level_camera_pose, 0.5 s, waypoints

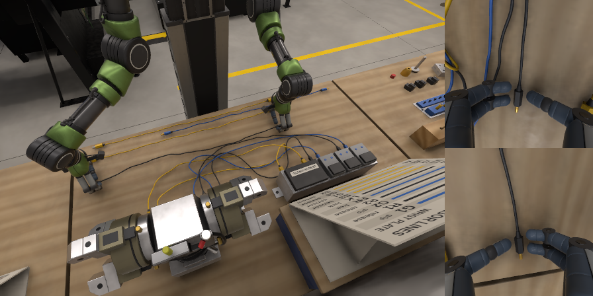R -456 687 304, 11 98 -19, 46 -22 -86, 21, tips 0 -20 129, 12 19 131, -12 19 131. L 226 687 558, 7 98 -20, -33 21 92, 22, tips 0 20 129, 12 -19 130, -12 -19 131. Base. Camera 691, -1 84 55, 100 1 0
R386672326511598481546478414021t500500500i500500500m500500500 L556672389507598480467521592022t500500500i500500500m500500500 B500500500

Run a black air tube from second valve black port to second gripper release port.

R386673326511598481547478414005t500507501i500490500m500491499 L557673389507598480467522592005t500493501i500509500m500508499
